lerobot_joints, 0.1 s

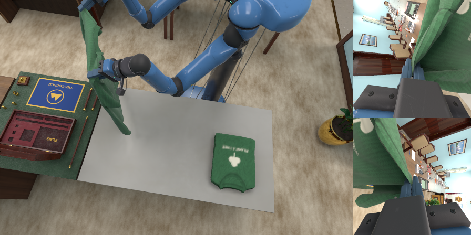R joints 2 47 116 19 -99 -86, 689 -169 684, 86 28 -42, 45 -3 89, 6. L joints 9 49 108 29 -94 -93, 719 206 684, 84 -35 -41, -43 2 -90, 7. Torso joints 803. Base. Camera 594 755 1396, -17 -35 -92, -94 35 4
{"right_j1.pos": 2.4, "right_j2.pos": 46.8, "right_j3.pos": 116.4, "right_j4.pos": 18.9, "right_j5.pos": -99.2, "right_j6.pos": -86.0, "right_grip.pos": 6, "left_j1.pos": 8.7, "left_j2.pos": 49.1, "left_j3.pos": 108.0, "left_j4.pos": 28.6, "left_j5.pos": -94.0, "left_j6.pos": -93.4, "left_grip.pos": 7, "t1.pos": 803.1, "forward.pos": 0.0, "left.pos": 0.0, "turn_left.pos": 0.0}

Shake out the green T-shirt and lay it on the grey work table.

{"right_j1.pos": -0.3, "right_j2.pos": 46.1, "right_j3.pos": 115.9, "right_j4.pos": 14.6, "right_j5.pos": -97.0, "right_j6.pos": -85.2, "right_grip.pos": 0, "left_j1.pos": 9.6, "left_j2.pos": 49.6, "left_j3.pos": 103.7, "left_j4.pos": 29.2, "left_j5.pos": -89.7, "left_j6.pos": -96.6, "left_grip.pos": 6, "t1.pos": 803.2, "forward.pos": 0.0, "left.pos": 0.0, "turn_left.pos": 0.0}
